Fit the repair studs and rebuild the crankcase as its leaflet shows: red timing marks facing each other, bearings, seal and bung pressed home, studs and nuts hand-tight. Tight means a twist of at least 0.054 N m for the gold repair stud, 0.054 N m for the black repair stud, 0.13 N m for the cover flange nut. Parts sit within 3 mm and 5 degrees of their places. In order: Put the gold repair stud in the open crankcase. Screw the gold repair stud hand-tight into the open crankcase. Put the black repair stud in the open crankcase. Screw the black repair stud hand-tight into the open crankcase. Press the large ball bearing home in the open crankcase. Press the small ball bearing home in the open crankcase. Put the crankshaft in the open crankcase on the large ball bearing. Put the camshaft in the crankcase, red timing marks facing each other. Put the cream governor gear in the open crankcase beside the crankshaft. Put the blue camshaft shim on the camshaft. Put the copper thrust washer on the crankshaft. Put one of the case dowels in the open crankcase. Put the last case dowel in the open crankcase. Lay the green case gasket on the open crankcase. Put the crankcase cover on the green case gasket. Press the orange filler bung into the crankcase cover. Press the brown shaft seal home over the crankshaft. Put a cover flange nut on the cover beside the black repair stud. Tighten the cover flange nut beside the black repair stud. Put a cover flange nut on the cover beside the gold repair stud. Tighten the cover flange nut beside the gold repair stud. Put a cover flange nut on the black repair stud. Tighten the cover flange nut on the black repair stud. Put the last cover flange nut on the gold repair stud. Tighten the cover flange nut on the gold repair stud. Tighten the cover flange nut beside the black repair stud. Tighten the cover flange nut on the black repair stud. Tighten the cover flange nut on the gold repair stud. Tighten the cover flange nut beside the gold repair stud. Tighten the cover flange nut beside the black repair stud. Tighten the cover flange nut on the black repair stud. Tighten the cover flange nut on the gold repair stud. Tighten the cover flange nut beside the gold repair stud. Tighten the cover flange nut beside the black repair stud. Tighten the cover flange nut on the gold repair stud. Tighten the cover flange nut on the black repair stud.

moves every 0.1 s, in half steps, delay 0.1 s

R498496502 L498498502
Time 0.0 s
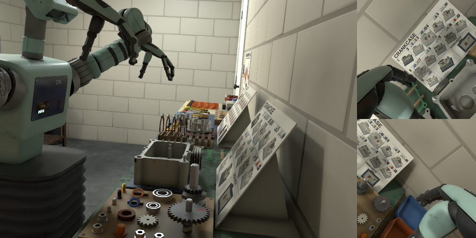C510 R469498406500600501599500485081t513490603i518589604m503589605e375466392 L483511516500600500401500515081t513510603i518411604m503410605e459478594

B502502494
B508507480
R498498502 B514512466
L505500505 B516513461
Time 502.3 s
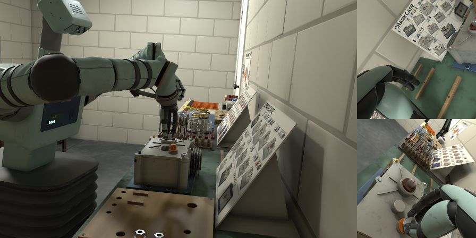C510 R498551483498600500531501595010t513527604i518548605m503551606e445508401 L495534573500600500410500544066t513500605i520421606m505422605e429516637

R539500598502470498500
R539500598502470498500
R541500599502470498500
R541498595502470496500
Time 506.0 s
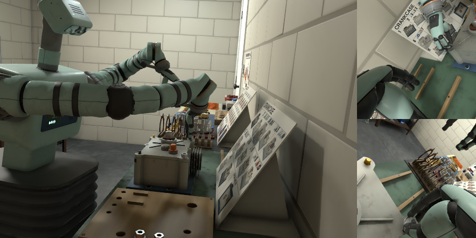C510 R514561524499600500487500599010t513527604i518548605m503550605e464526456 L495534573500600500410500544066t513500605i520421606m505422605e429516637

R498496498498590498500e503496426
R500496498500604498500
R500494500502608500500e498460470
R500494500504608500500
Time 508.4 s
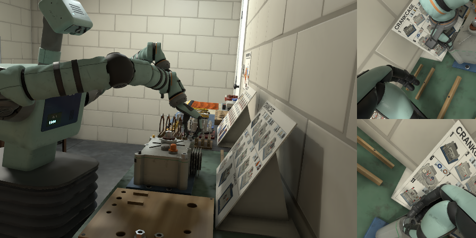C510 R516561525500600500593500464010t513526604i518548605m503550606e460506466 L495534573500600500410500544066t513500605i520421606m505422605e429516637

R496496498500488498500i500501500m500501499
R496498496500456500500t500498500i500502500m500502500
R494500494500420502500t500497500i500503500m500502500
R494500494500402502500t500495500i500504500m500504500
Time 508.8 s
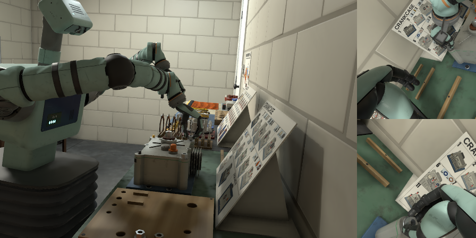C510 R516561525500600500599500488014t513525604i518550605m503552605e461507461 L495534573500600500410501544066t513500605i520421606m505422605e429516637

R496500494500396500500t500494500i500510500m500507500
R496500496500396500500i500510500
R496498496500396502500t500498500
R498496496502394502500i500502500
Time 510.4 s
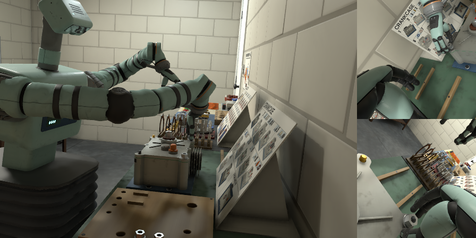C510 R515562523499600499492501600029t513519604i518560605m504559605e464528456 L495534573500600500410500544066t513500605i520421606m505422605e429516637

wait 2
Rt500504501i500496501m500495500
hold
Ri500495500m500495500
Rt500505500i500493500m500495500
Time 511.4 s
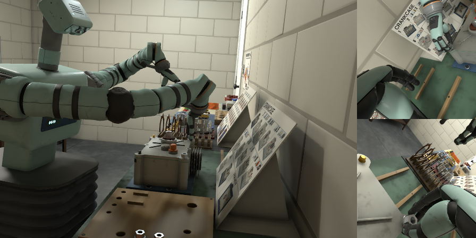C510 R515562524499600499492501600014t513525605i518552606m504551606e463528456 L495534573500600500410500544066t513500605i520421606m505422605e429516637

Rt501509497i499492497m500498498
Rt501513496i499490497m500497498
Rt501511497i499493497
Ri499493498e499508508
Ri499492497m500496498e497516512
R498496498500528500500t501509498
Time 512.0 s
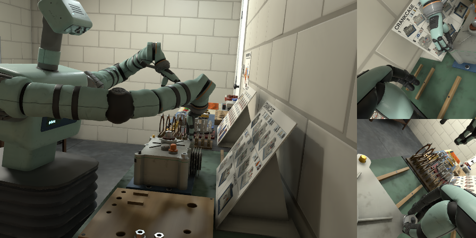C510 R515562524500600499492501600012t513526604i518551606m504551606e463529456 L495534573500600500410500544066t513500605i520421606m505422605e429516637

R498496498500574498500i500493498m500497499
R496496498500600498500t500510497i500492498m500497499
R496496498502606500500t500512496e501480456
R496498500502608500500t501512496i499491497m500495498
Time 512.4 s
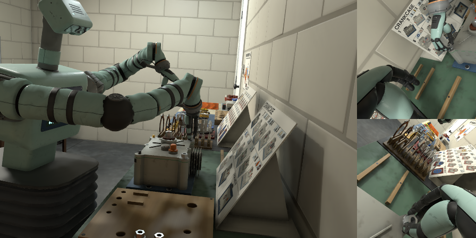C510 R515562524500600498538502592012t513526605i518551606m503551605e464530446 L495534573500600500410500544066t513500605i520421606m505422605e429516637

R496498500502608498500
R496498500502608498500
R496498500500608498500
R498496500500608500500
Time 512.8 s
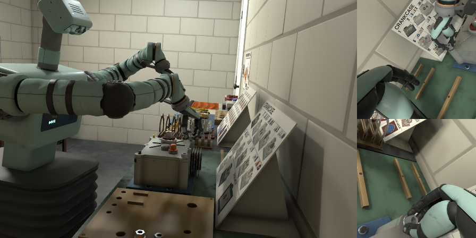C510 R515562524500600500594500534011t512527604i518550606m503551605e464521447 L495534573500600500410500544066t513500605i520421606m505422605e429516637

R498496500500608500500
R496496500498580498500
R496496500498536498500
R496496498
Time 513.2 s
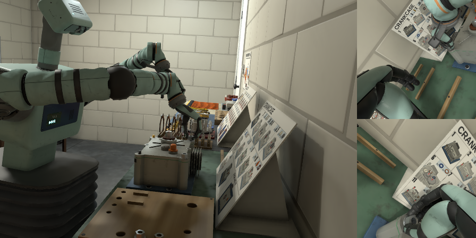C510 R516562524500600501592500462011t512527604i518549605m503551606e461514465 L495534573500600500410500544066t513500605i520421606m505422605e429516637

hold
Rt503511497
Rt501505499i499497499m501497499
R496496500500498500500t499500500i500501500m500501500
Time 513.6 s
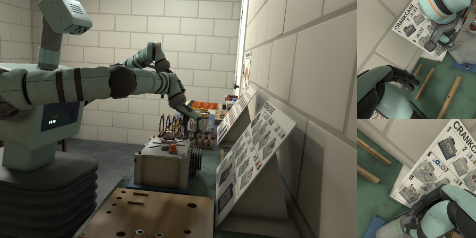C510 R516562524501600500591500459011t512527604i518549605m503551606e461513466 L495534573500600500410500544066t513500605i520421606m505422605e429516637

R496496498500496500500t500499500
R496496498500494500500t500498500i500501500m500502500
R496496498500470500500t500498500i500502500m500502500
R496498496500432500500t500497500i500503500m500503500
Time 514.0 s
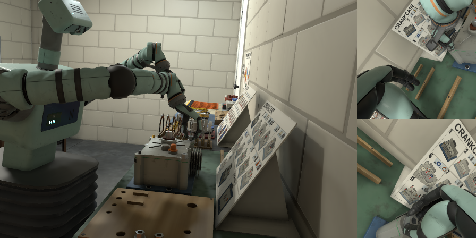C510 R516562525500600500593500464015t511525604i518551606m503553606e461513465 L495534573500600500410500544066t513500605i520421606m505422605e429516637

R496498494500406502500t501494500i500508500m500507500
R496496496500396502500
R496498496500392500500m500504499
R496498496502390500500
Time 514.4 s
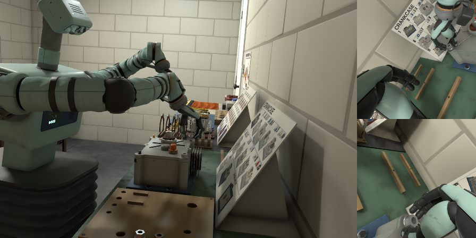C510 R515562524500600499594501534027t512520604i518558606m503560606e464520449 L495534573500600500410500544066t513500605i520421606m505422605e429516637

R498498498502392502500
R500496498500392502500
R500496496500392502500m501500500
R500496496502392502500
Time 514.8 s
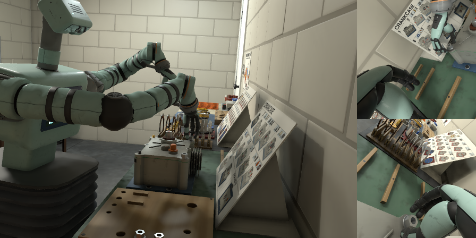C510 R515562524499600498538502592028t512519604i518560606m503560605e464530445 L495534573500600500410500544066t513500605i520421606m505422605e429516637

R498498498502420500500
R494498500502464498500
hold
hold
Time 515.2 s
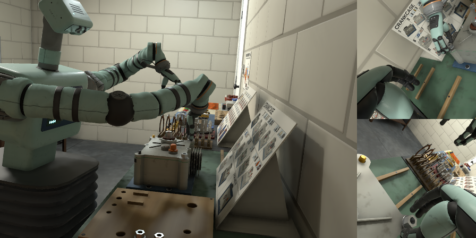C510 R515562524500600500492500600028t512519604i518560606m504560605e463530456 L495534573500600500410500544066t513500605i520421606m505422605e429516637

hold
hold
Rt500503500i500495499m500497500
Rt500505500i500494499m500496500
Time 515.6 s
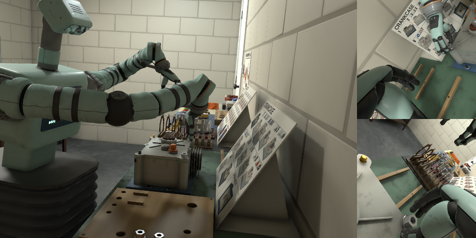C510 R515562524500600500492500600028t512519604i518560606m504560605e463530456 L495534573500600500410500544066t513500605i520421606m505422605e429516637

Ri500494500m500496500
Rt500504500i500496500m500496500
Rt500504500i500496500m500496500
Rt500504500i500495500m500496500
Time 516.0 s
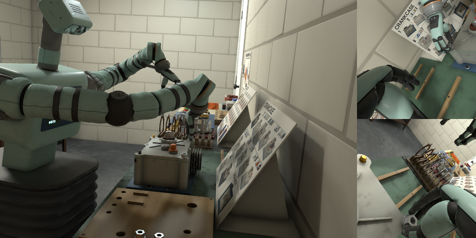C510 R515562524500600499492501600018t512524604i518553605m504555605e463530456 L495534573500600500410500544066t513500605i520421606m505422605e429516637

Rt500504500i499500500m500495500
Rt500499500m500495500
R498498498500512500500m500498500
R498498498500552500500t501506498i500494498m500500499
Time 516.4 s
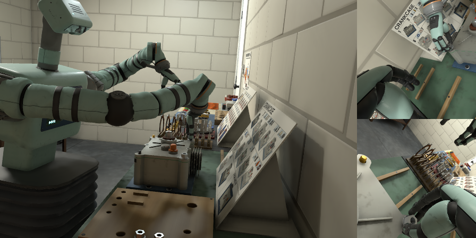C510 R515562524500600499493501600015t512525605i517553606m504551606e463530456 L495534573500600500410500544066t513500605i520421606m505422605e429516637

R496498498500588500500t501511497i500492498m500499499
R494496498502604500500t501512497i500491498m500498499
R494496500502606498500t502512497
R496496502502606498500t504512497i499490497m500496498
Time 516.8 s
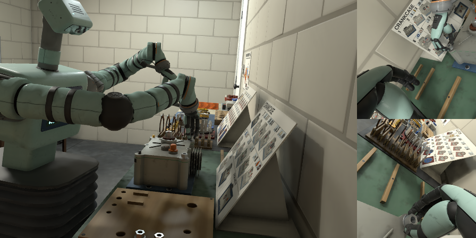C510 R515562524499600499556501583012t511527604i518551605m504552605e464530444 L495534573500600500410500544066t513500605i520421606m505422605e429516637

R496498502502606500500
R498498502500608500500i499491497
R498498502500608500500
R498498500500608498500
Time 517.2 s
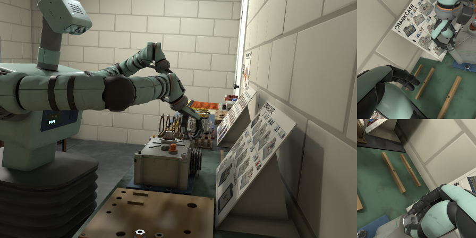C510 R515562524499600500599501515011t510527604i518550605m504551605e464519449 L495534573500600500410500544066t513500605i520421606m505422605e429516637

R498496500498596498500
R498496500498556498500
Rt506512496m500497499
R498496500500504500500
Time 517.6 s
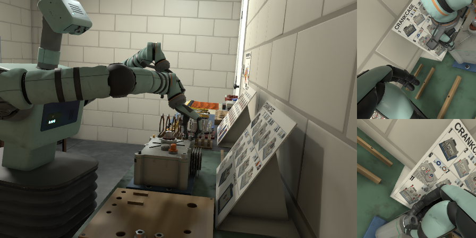C510 R516562524501600500592499460011t510527604i518550605m503551605e461513465 L495534573500600500410500544066t513500605i520421606m505422605e429516637

hold
hold
R498496500500500500500
hold
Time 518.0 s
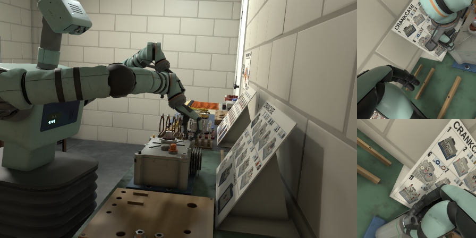C510 R516562524501600501591500459011t511526604i518550605m503551605e461512466 L495534573500600500410500544066t513500605i520421606m505422605e429516637

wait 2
R496498500498498500500t506510497i500493498m500498499
R496498502498496500500t502504499i500497499m500499499
R496496502500494502500t500499500i500501500m500501500
R496496502500488502500t500499500
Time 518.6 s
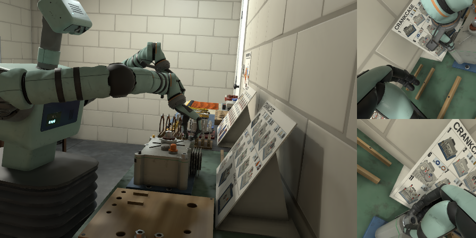C510 R516562524501600500592499460012t511526604i518551606m503551605e461512465 L495534573500600500410500544066t513500605i520421606m505422605e429516637

R496498500500454500500t500498500i500502500m500502500
R496498498500418500500t500497500i500502500m500503500
R494498496500402502500t500495500i500506500m500505500
R494496496500396502500t501495500i500507500m500507500
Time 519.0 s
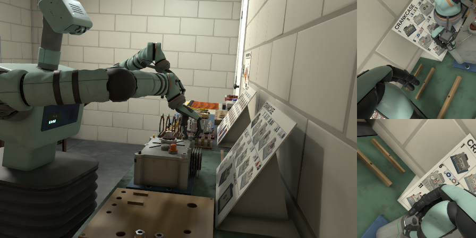C510 R515562524500600500600500494017t511524604i518553606m503554605e463516456 L495534573500600500410500544066t513500605i520421606m505422605e429516637

R496496496500394500500t502496500m500505500
R500498496500394500500
R500498496500394502500
R500496496500394502500
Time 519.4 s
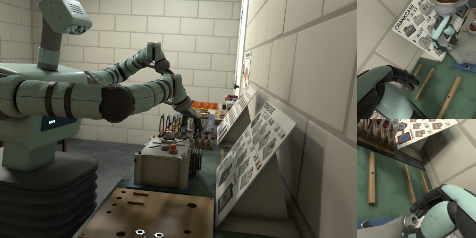C510 R515562524500600499574501568028t512519604i518560606m503559605e464526443 L495534573500600500410500544066t513500605i520421606m505422605e429516637

R498496498502394502500
R498498498502400502500
R496498498502438500500
R494496500500478498500
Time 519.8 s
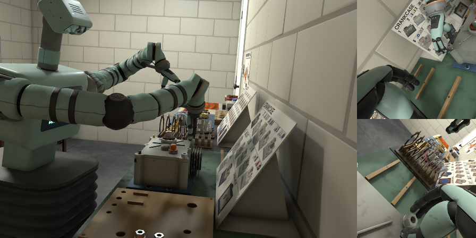C510 R515562523499600499503501600028t512519604i518560606m503560605e463531453 L495534573500600500410500544066t513500605i520421606m505422605e429516637

R496496498
hold
Rt500503500i500496499m500498500
Rt500505500i500494499m500496500
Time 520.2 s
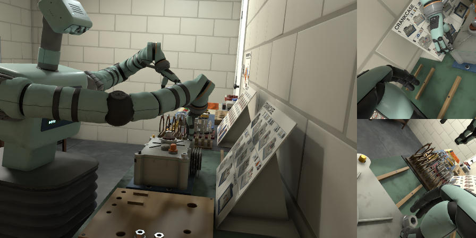C510 R515562524500600499493501600028t512519604i518560606m503560605e463530456 L495534573500600500410500544066t513500605i520421606m505422605e429516637

Ri500494500
Rt500504500m500496500
Rt500504500i500496500m500496500
Rt500501500i500495500m500496500
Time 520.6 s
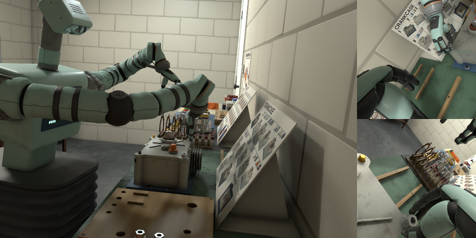C510 R515562524500600499493501600019t512523604i518554605m503556605e463530456 L495534573500600500410500544066t513500605i520421606m505422605e429516637

Rt500498500i500495500m500496500
Ri500497500m500496500
R498498498500508500500i500500499m500496500
R498498496500546500500m500496500
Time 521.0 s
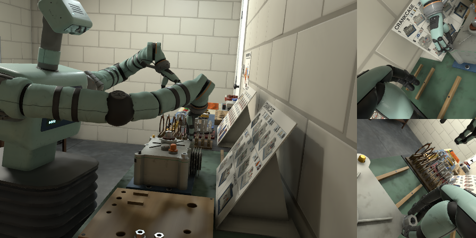C510 R515562524500600499493501600016t512523604i518551606m503551605e463530456 L495534573500600500410500544066t513500605i520421606m505422605e429516637

R496496496500586500500t500501500i500499500m500499500
R494496496502604500500t501506499i500495499
R494498498502608498500t501510497i499492498m501498498
R496498500502608498500t501513497i499490497m501495498
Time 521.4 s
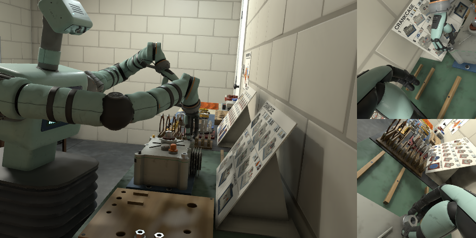C510 R515562524499600499547501588015t512523604i518551606m503551606e464529444 L495534573500600500410500544066t513500605i520421606m505422605e429516637

R498498498502608498500t501509497
R498498498500608498500m500494498
R498498498500608500500
R498498498500608498500
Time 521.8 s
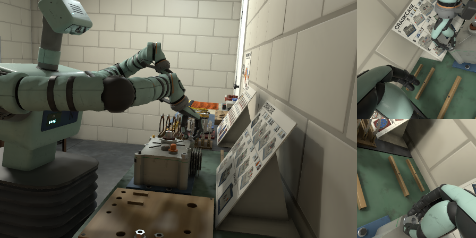C510 R515562524500600500597500526011t513527603i518549605m504551606e464518449 L495534573500600500410500544066t513500605i520421606m505422605e429516637

R496496498500600498500
R496496498500562498500
hold
hold
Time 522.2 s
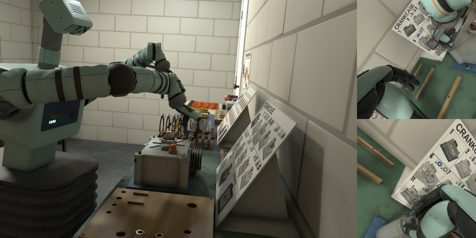C510 R516562524500600501592500460011t513526603i518548605m503551606e461512465 L495534573500600500410500544066t513500605i520421606m505422605e429516637

hold
Rt500507498i500495498m500497498
R494496498500498500500t500502499i500498499m500499499
R494496498500496500500t500499500i500501500m500501500
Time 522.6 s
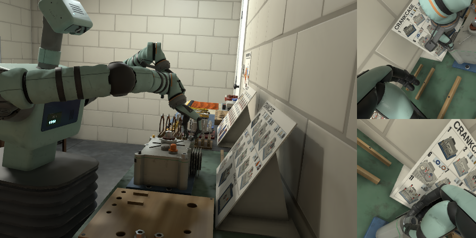C510 R516562524501600500591500459011t513526603i518549605m503551606e461512466 L495534573500600500410500544066t513500605i520421606m505422605e429516637

R496498498500488500500t500498500i500501500m500501500
R496498498500454500500t500498500i500501500m500502500
R496498498500418502500t500497500i500502500m500502500
R496498496500400502500t500494501i500507500m500507500e512534415
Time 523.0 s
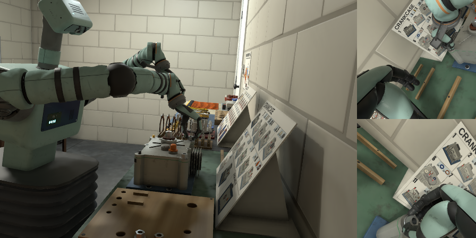C510 R516562524501600500597500475014t513525603i518551605m503553606e462513461 L495534573500600500410501544066t513500605i520421606m505422605e429516637

R496498496500394500500i499510500m500508500
R496498498500390500500t500497501i499508500
R496496498500390500500i500504500m501502500
R498496496500392500500
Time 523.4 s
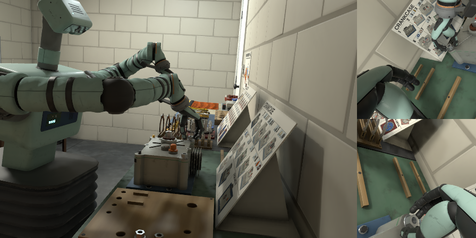C510 R515562524500600499586501552028t513520604i518559605m503560606e464522445 L495534573500600500410500544066t513500605i520421606m505422605e429516637

R500498496502392502500i500499500
R500498496502392502500
R498498498500400502500
R496498500500436500500
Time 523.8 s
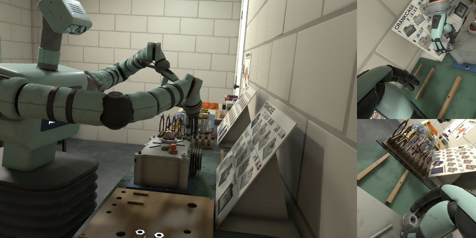C510 R515562523500600499520501598028t513519604i518560605m504560606e464530449 L495534573500600500410500544066t513500605i520421606m505422605e429516637

hold
hold
hold
R498496496500500500500
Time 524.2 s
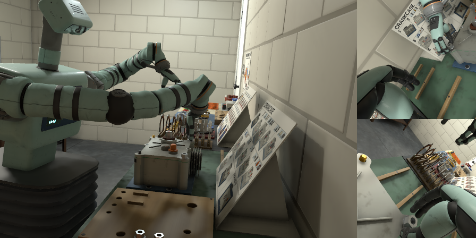C510 R515562524500600499492501600028t513520604i518559605m504560606e463529457 L495534573500600500410500544066t513500605i520421606m505422605e429516637

hold
Rt500505500i500495500m500494500
hold
Ri500494500m500494500
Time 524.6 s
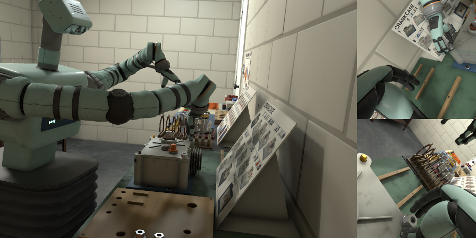C510 R515562524499600499491501600026t513520605i518559605m504559606e463529457 L495534573500600500410500544066t513500605i520421606m505422605e429516637

Rt500504500i500494500m500494500
Rt500504500i500494500m500494500
Rt499504500i500499500m500494500
R496496498500526500500t500502499i500497499m500499499
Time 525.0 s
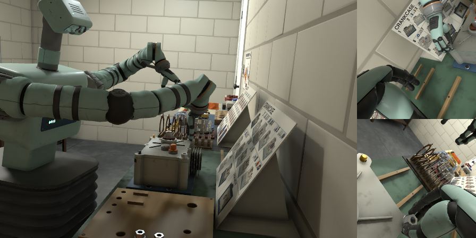C510 R515562524500600499491501600015t513525605i518553606m504552606e463529457 L495534573500600500410500544066t513500605i520421606m505422605e429516637

R496498498500570498500t500507498i500494498m500498498
R496498498500598498500t501512496i500492497m500497498
R494496498502606500500t502513496i499492497
R494496502502608498500i499492497m500496498
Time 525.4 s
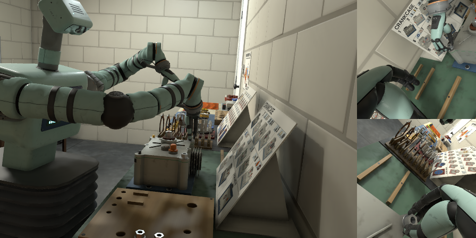C510 R515562524500600498536502593012t511526604i518551605m504550605e464529446 L495534573500600500410500544066t513500605i520421606m505422605e429516637

R496496502502608498500t504511497i499491497m500495498
R496496502502608498500
R498496502502608498500
R498496502500608498500
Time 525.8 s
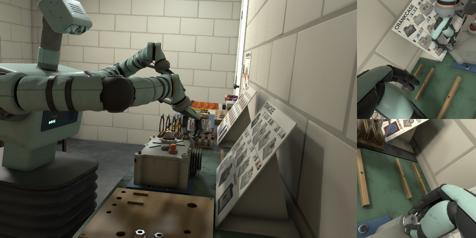C510 R515562524499600500593501536011t511527604i518551605m503550605e464517447 L495534573500600500410500544066t513500605i520421606m505422605e429516637

R498496502500610500500t505512497i499492498
R496496502500584498500
R496496502498540498500
hold
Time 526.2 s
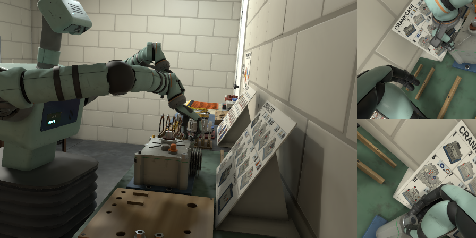C510 R516562524500600501593500463011t511527604i517551605m503550605e461510465 L495534573500600500410500544066t513500605i520421606m505422605e429516637

Rt506512496
hold
Rt503506499i500496499m500498499
R498496502500498500500t499500500i500499500m500501500
